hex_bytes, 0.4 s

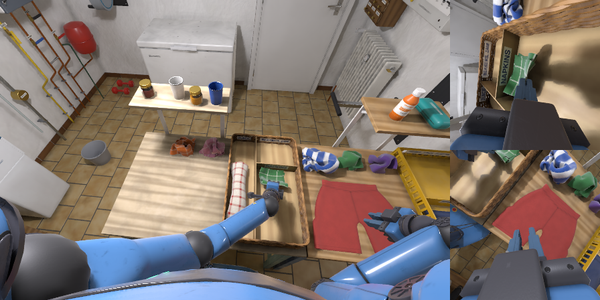R 496 674 195, -10 91 41, 73 -21 65, 18. L 235 851 409, 33 65 69, -6 74 -67, 2. Base. Head 6 54. Camera 917, 0 81 58, 100 0 0

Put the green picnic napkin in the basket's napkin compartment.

800800800800800800CEA80F95B7C07957FA7E8F79800800800800800
